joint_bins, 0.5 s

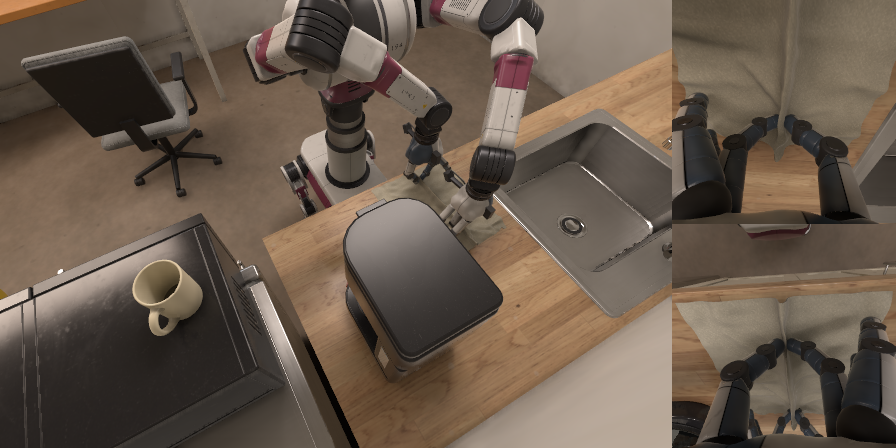R joints 132 -1 49 108 -61 -46 -7, 440 17 948, 7 -1 -100, -2 100 -1, 0, tips 0 -8 146, 23 88 140, 0 9 147, -23 88 141. L joints 118 -2 41 65 137 63 137, 620 27 947, 0 1 -100, -5 100 1, 0, tips 0 8 145, 23 -87 141, 0 -9 147, -23 -89 140. Torso joints 214. Camera 886 -437 1723, -47 20 -86, 46 88 -5

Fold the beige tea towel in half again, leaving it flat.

128 128 128 128 128 128 127 0 128 128 128 128 126 129 128 128 128 128 127 129 128 128 128 127 128 129 128 1 128 128 128 128 132 130 128 128 128 128 131 129 128
